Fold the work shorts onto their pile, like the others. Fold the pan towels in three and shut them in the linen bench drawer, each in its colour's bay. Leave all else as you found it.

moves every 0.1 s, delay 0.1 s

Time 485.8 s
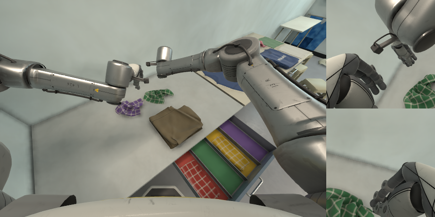C551 R499628423500600500490500600000t519551632i527557636m506551633r488555632e563549339 L473603376500596526498526404041t514478634i525421636m507421635r489420632e387544315 E500552

R502526499t501515493i495485494e496529500 L501527499e502527501
R501525498t501512495i496487495e495528500 L501526499e502527501
R501523498t500508497i497488496m500499500e496527500 L501523499e501526501
R501522498t500509496i497488495e496527500 L501522498e501525501
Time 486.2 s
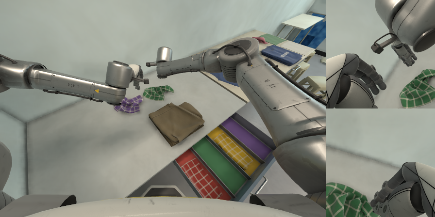C551 R499629423500600500490500600000t519551633i526558637m506551633r488555632e563551338 L473604376500596526498526404041t514478634i525421636m507421635r489420632e387546315 E500552

R502522498t500507497i497489496e496526500 L501522498e501524501
R501517498t500506498i497491497m500501500e496522500 L502518499e501520501
R501516499t500509497i497489496m500500499e496522500 L502517499e501519501
R501519499t500508497i497489496e496525500 L501520498e501521501
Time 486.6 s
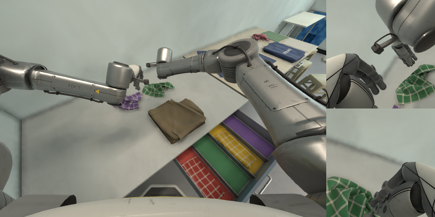C551 R499630423500600500490500600000t519550633i526558637m506551634r488555632e563551338 L473604376501596527498527404041t514478634i525421636m507421635r489420632e387546315 E500552

R501522498t500506497i497490496m500500501e496526500 L501521499e501523501
R501521498t500507497m500500501e497525500 L501520499e501523501
R501521499t500509496i497489496m500499500e497525500 L501521499e501523501
R502520499t501511495i497488495m500499499e497525500 L501521499e501523501
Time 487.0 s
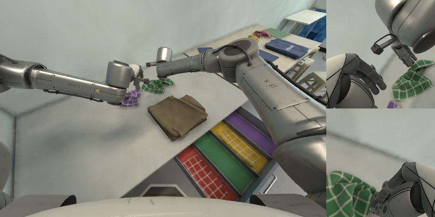C551 R499629423500600500490500600000t519550633i526558636m506551634r488555632e563551339 L473604376500596526498526404041t514478634i525421636m507421635r489420632e387545315 E500552

R501518498t501511495e497523500 L501518499e501521501
R501513498t501512495i496487495m500499499e498519500 L501513499e500517500
R501506498t501515493i496486494m500498499 L501506498
Rt501516493i496485494 L501501498
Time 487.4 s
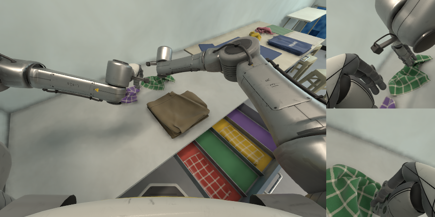C551 R499627423500600500490500600000t519551632i526558637m506551633r488555632e563549339 L473602376501596526498526404041t514478634i525421636m507421635r489420632e387543315 E500552

Rt501515494
Rt501515494
Rt501513494i497486494
Rt500509496i497488495m500499500
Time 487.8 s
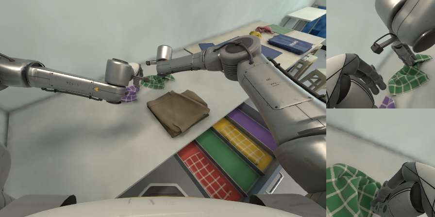C551 R499627423500600500490500600000t519551633i526558637m506551633r488555632e563549339 L473602376500596526498526404041t514478634i525421636m507421635r489420632e387543315 E500552

Rt500509496
Rt501513494i497486494m500498499
Rt501513495
R501501499500501500500t500506497i498491497m500503500r500504500
R501503499500502500500t497490501i499504499m501515503r500512500
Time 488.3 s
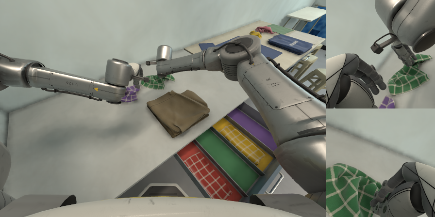C551 R499628423501600500491500600000t519551632i527558636m506551634r488556632e563549339 L473602376500596526498526404041t514478634i525421636m507421635r489420632e387543315 E500552

R500506499500504500500t496475502i499516499m500519502r500515500
R500508500501505500500t496477502i500516500m500523503r500517500
R500510500501506500500t497482501i499515500m500513500r500512500
R500511500500507500500m500507500
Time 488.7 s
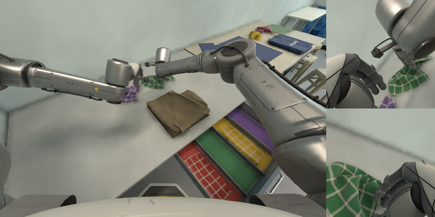C551 R498631424501600500497500600027t515530634i526573636m506573636r488573632e561551339 L473602376500596526498526404041t514478634i525421636m507421635r489420632e387543315 E500552

R499511500500507500500m500502499
R499511500500507500500t500499500
R500510500501506500500
R501508500501506500500
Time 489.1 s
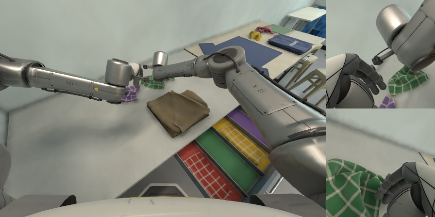C551 R498636424500600500507500600037t514524634i525577635m506577635r488578632e556556338 L473602376500596526498526404041t514478634i525421636m507421635r489420632e387543315 E500552

R501506500500505500500
R501504499500503500500
R500502499
hold
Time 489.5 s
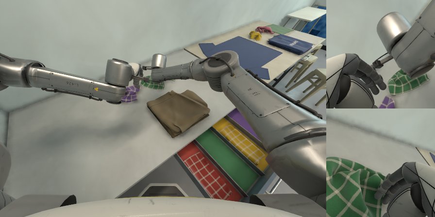C551 R497639425500600500513500599037t514524634i525577635m506577635r488578632e553559337 L473602376500596526498526404041t514478634i525421636m507421635r489420632e387543315 E500552

R501499498
hold
hold
R501500498500501501500
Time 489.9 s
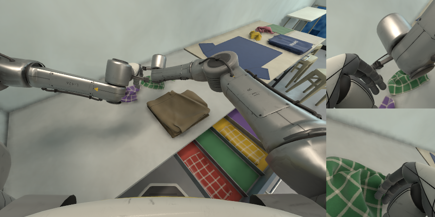C551 R497639425501600500513500599037t514524634i525577635m506577635r488578632e553559337 L473602376500596526498526404041t514478634i525421636m507421635r489420632e387543315 E500552

R501502499
R501504498
R502505498
R502507498501500500500
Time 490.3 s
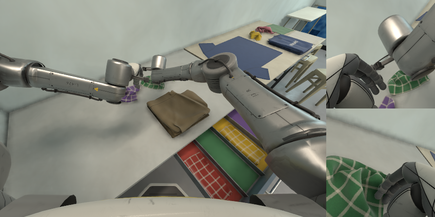C551 R497641425500600500514500599037t514524634i525577635m506577635r488578632e553560337 L473602376500596526498526404041t514478634i525421636m507421635r489420632e387543315 E500552

R501509498
R501509497
R501508497
R501505498
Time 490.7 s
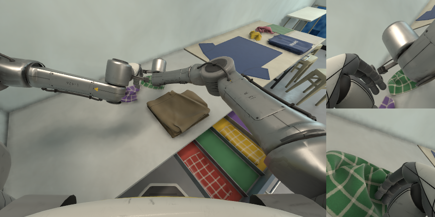C551 R497645425500600500514500599037t514524634i525577635m506577635r488578632e552563336 L473602376500596526498526404041t514478634i525421636m507421635r489420632e387543315 E500552

R501503498
R501501498
hold
hold
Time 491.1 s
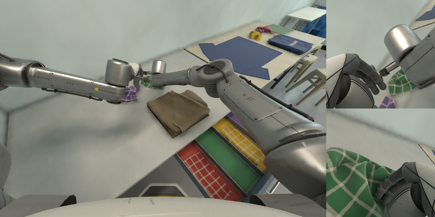C551 R497646424500600501514499599037t514524634i525577635m506577635r488578632e551565336 L473602376500596526498526404041t514478634i525421636m507421635r489420632e387543315 E500552

hold
R501500498
R501501499
R501502499
R502502498
R502502498
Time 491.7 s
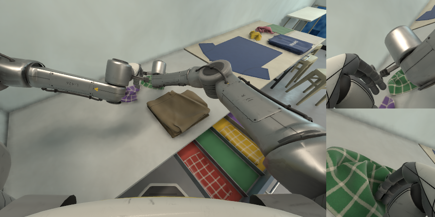C551 R497647425500600501513499599037t514524634i525577635m506577635r488578632e551566336 L473602376500596526498526404041t514478634i525421636m507421635r489420632e387543315 E500552

R501502498
hold
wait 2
Rt501503500i500497500m500498500r500497500
Rt501505500i500495500m500496500r500494500
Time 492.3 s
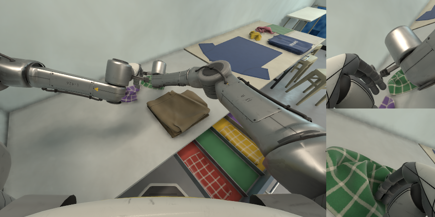C551 R497647425500600500514500599037t514524634i525577635m506577635r488578632e550566336 L473602376500596526498526404041t514478634i525421636m507421635r489420632e387543315 E500552

Rm500496500
Rt501505500i500495500m500496500r500494500
Rt501505500i500495500m500496500r500494500
Ri500495500m500496500r500494500
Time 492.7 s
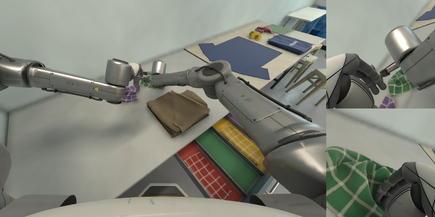C551 R497647425500600500514500599027t515528634i525571635m506572635r488570632e550566336 L473602376500596526498526404041t514478634i525421636m507421635r489420632e387543315 E500552

Rt501505500i500495500m500496500r500494500
Rt501505500i500495500m500496500r500494500
Rt501505500i500495500m500496500r500494500
Rt501505500i500495500m500496500r500494500
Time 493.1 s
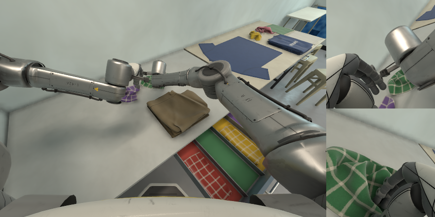C551 R497647425500600500514500599015t516534634i525564636m506566635r488562632e550566336 L473602376500596527498527404041t514478634i525421636m507421635r489420632e387543315 E500552

Rt501505500i500495500m500496500r500494500
Rt501505500i500494500m500496500r500494500
Rt501505500i500494500m500496500r500494500
Rt501505500i500494500m500495500
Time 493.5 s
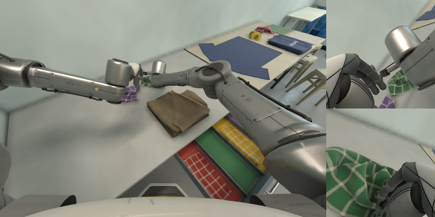C551 R497647425500600500514500599006t516538635i525559636m506562635r488555632e550566336 L473602376500596527498527404041t514478634i525421636m507421635r489420632e387543315 E500552

Rt501506500i500493499m500495500r500497499
Rt500502499m500495500
Rm500495500
Ri499497499m500495500
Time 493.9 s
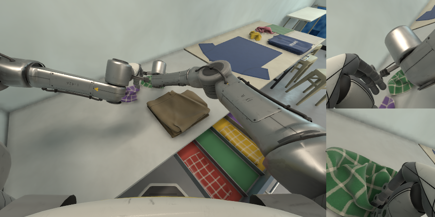C551 R497647425500600501514499599000t517539635i526554636m506556636r488551631e550566336 L473602376500596527498527404041t514478634i525421636m507421635r489420632e387543315 E500552

R501502497t501506499i499496499m500500499
Rt502514496i498493497m500499498
Rt502520494i497489496m500497498
Rt502522492i496487494m500495497
Rt502521493i495488495
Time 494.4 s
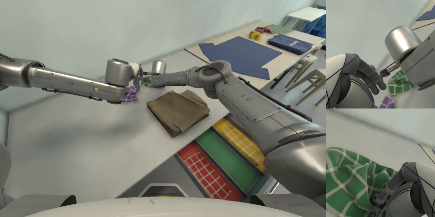C551 R497647425500600501514499599000t517540635i526553635m506555635r488551631e550566336 L473602376500596527498527404041t514478634i525421636m507421635r489420632e387543315 E500552

Rt502520492
Rt502520493i495488495
Rt502519493
R502501498t502519493
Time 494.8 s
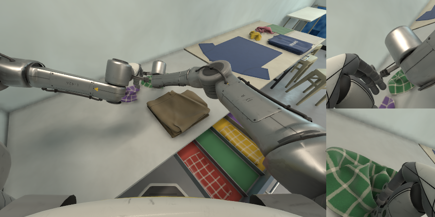C551 R497647425500600501514499599000t517542634i525555636m507555635r488551631e551566336 L473602376500596526498527404041t514478634i525421636m507421635r489420632e387543315 E500552

R502498498t502519493e496501498 L501496499e501498501
R501492498t502519493e495495498 L501490499e501492501
R501484498t502520493e495488498 L501483499e501485501
R501477497t502520493e496482499 L501477498e501480501
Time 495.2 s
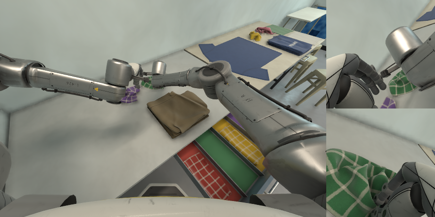C551 R497648425500600500514500599000t517542634i526554636m507555635r488551631e551567335 L473602376500596526498526404041t514478634i525421636m507421635r489420632e387544315 E500552

R502472497t502519493e498478500 L501472498e501476500
R502473498t502519493e497480500 L501474499e501477501
R501476499t502520493e496482499 L501477499e501480501
R501480499t502520493e495485499 L501481499e501483501
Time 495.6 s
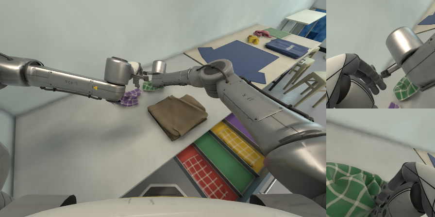C551 R497646425500600501514499599000t517542635i526554636m507555635r488551631e551565336 L473600376500596526498526404041t514478634i525421636m507421635r489420632e387542315 E500552

R501481498t502520493e495486498 L501482499e501484501
R501479498t502520492e496483498 L501479499e501481501
R501479498t502520492m499494497e495484499 L502479499e501481501
R502481498t502520492e496486498 L501482498e501484501
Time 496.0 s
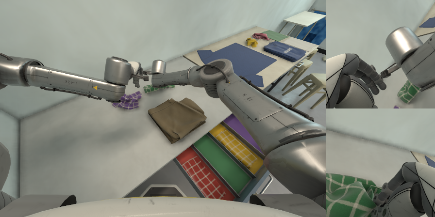C551 R497646425500600501514499599000t517542635i526554636m507555635r488551631e551566336 L473600376500596527498527404041t514478634i525421636m507421635r489420632e387543314 E500552

R502480498t502520492e496485498 L501481499e501483501
R501478498t502520493m500494498e495483498 L501479499e501481501
R501478498t502520493e494483498 L501478498e501480501
R501480498t502520492e494484498 L501480498e501481501
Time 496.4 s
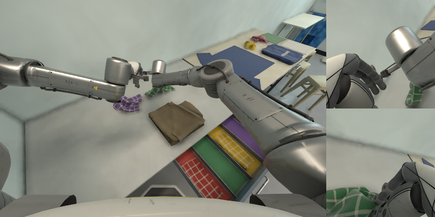C551 R497647424500600501514499599000t517542635i526554636m507555635r488551631e551566335 L473601376500596526498526404041t514478634i525421636m507421635r489420632e387542314 E500552

R502485498t502520492e493487498 L501485499e502484501
R502491498t502520492e493494497 L501492499e502491502
Rt502520492
Rt502520492
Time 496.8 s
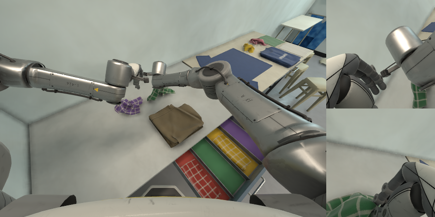C551 R498648425500600501514500599000t517542635i526554636m507555635r488551631e551567335 L473603376500596526498526404041t514478634i525421636m507421635r489420632e387544315 E500552

Rt502520492
Rt502520492 L502497499
Rt502520492
Rt502520492
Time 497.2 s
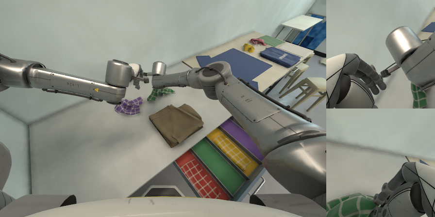C551 R497649424500600501514499599000t517542635i526554636m507555635r488551631e551567335 L473603376500596526498526404041t514478634i525421636m507421635r489420632e387543315 E500552

Rt502520492
R501499498t502520492
R501498498t502520492
R501496497t502520492 L499500500500500499500
R501493497t502520492 L498501502499500497500
R501489496t502520492 L496502504499499495500
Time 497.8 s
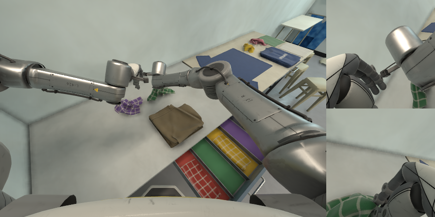C551 R497648424500600501514499599000t517542635i526554636m507555635r488551631e551567335 L472603376502597526498526404041t514478634i525421636m507421635r489420632e386544314 E500552

R500486496501499499500t502520492 L495503505499499494500
R500484496t502520492 L494505506499498493500
R499483496500499499500t502520492 L494505508499498492500
R500481496500498499500t502520492 L494506508498499491500
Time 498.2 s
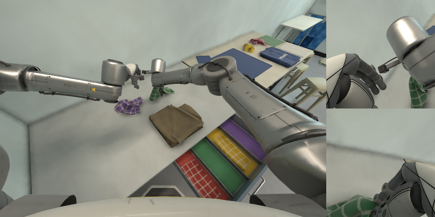C551 R497642424501600502513498599000t517542635i526554636m507555635r488551631e553563336 L470605379510596524503524403041t514478634i525421636m507421635r489420632e383546312 E500552

R500481495501498499500t502520492 L494505508498499491500
R500481495501499499500t502520492 L493505508499498491500
R500482496501499499500t502520492e499488502 L493506508499498491500
R500482496500499499500t502520492 L493506508498499491500
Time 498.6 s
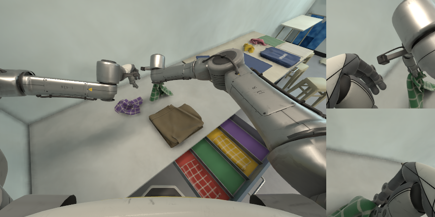C551 R496635422503600503510497599000t517542635i526554636m507555635r488551631e556558337 L468608383522595522508521403041t514478634i525421636m507421635r489420632e379549308 E500552

R499481497500499498500t502520492 L493506509498499492500
R500481496500499498500t502520492 L493505509499498492500
R500481496501498499500t502520492 L493506508499498491500e496507495
R499481496t502520492 L493506508499498491500
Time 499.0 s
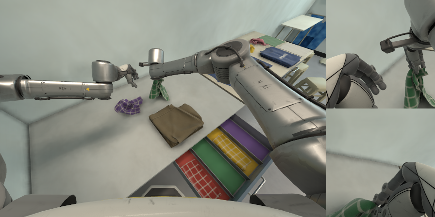C551 R496627421505600504508496600000t517542635i526554636m507554635r488551631e557551338 L465610387534592520512517402041t514478634i525421636m507421635r489420632e377552304 E500552

R498481495500499499500t502520492 L494506507498499491500
R499482495500499498500t502520492 L493507507498499491500
R500482496501499499500t502520492 L493506508499498492500
R500482496501498499500t502520492 L494506508499498492500
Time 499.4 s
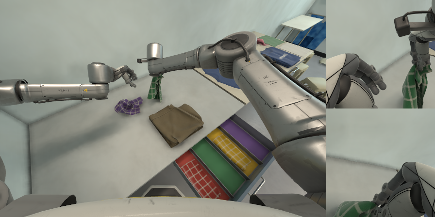C551 R495620420506600505506494600000t517542635i526554636m507554635r488551631e559546338 L462614391545587519516512402041t514478634i525421636m507421635r489420632e374556302 E500552

R500482496t502520492e496489500 L495506508498498491500
R500482495500499499500t502520492 L495506508498498491500
R500481496501499499500t502520492 L494508508499499492500
R500482496501499498500t502520492 L494508508499499492500
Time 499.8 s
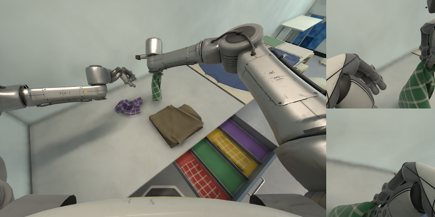C551 R494613419508599506504493600000t517542635i526554636m507554635r488551631e560541338 L459618395556581517520507402041t514478634i525421636m507421635r489420632e373561300 E500552

R500482497500499498500t502520492 L493506508499498491500
R500483496500498499500t502520492 L493506508498498491500
R500482495501498499500t502520492 L493507508498498492500
R500481495t502520492 L493507507499498492500
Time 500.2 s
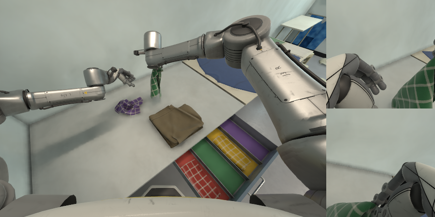C551 R494606418510599508502492600000t517542635i526554636m507554635r488551631e561537338 L457620399565574517522502403041t514478634i525421636m507421635r489420632e373565298 E500552

R500482495500499499500t502520492e497490498 L493506507499498491500
R499482495500499499500t502520492e495489498 L493506508498498491500
R499481496501499499500t502520492 L494507509498498491500
R499481497501499499500t502520492 L494507509499498492500
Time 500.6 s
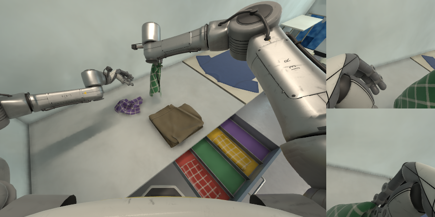C551 R493597417511599509500491600000t517542635i526554636m507554635r488551631e562530338 L453622403574565517525497403041t514478634i525421636m507421635r489420632e374569297 E500552

R500483497500499498500t502520492 L494507508499498492500
R500484497500499498500t502520492 L495506507499499493500
R499486496501499499500t502520492 L496504505499499494500
R500489497t502520492 L497502503499499495500
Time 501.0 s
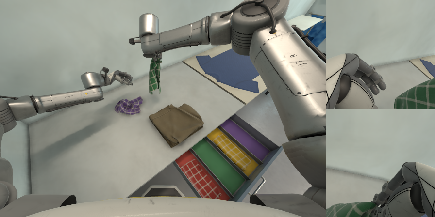C551 R493591416513599510498490600000t517542635i526554636m507554635r488551631e561526337 L451625406581557517526492404041t514478634i525421636m507421635r489420632e375573298 E500552

R501492498t502520492 L498501502499499497500
R501495498t502520492 L499500501
Rt502520492
Rt502520492 L501499498
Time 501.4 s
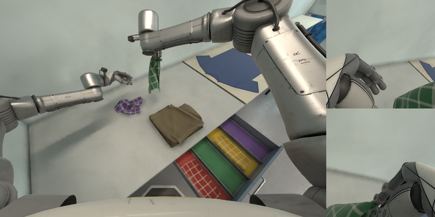C551 R492588416513599510498490599000t517542635i526554636m507554635r488551631e561525336 L450626408583553517526490404041t514478634i525421636m507421635r489420632e376573298 E500552

Rt502520492
Rt502520492
Rt502520492
Rt502520492
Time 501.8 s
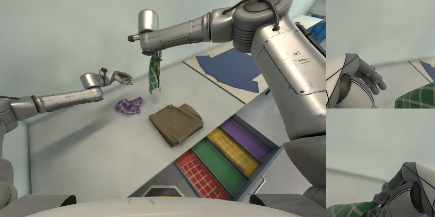C551 R492588416513599510498490599000t517542635i526554636m507554635r488551631e561524336 L450626408583554517526490404041t514478634i525421636m507421635r489420632e376573298 E500552

Rt502520492
Rt502520492
Rt502520492
Rt502520492
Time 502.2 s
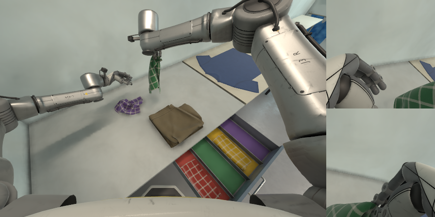C551 R492588416513599510498490599000t517542635i526554636m507554635r488551631e561524336 L450626408583554517526490404041t514478634i525421636m507421635r489420632e376573298 E500552

Rt502520492
Rt502520492
Rt502520492
Rt502520492 L502499499
